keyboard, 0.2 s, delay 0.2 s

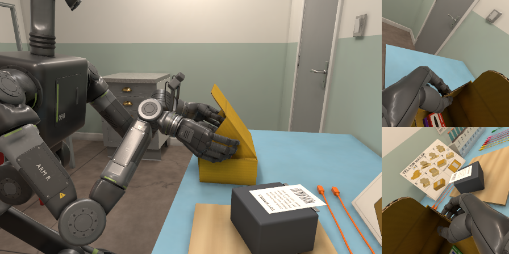R 104 235 661, 89 31 34, 31 13 -94, 26, tips 15 28 125, 21 70 125, 4 68 125, -12 67 121, -28 67 109. L 114 236 871, 86 31 -41, -39 -12 -91, 0, tips 16 -35 124, 21 -50 125, 6 -49 125, -13 -48 121, -27 -49 109. Base. Camera 356, 0 29 96, 100 0 0

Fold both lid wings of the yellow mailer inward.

R> a20 r1 w1 x4 L> thumb -1 -1 0 index 1 -2 0 little 3 1 0
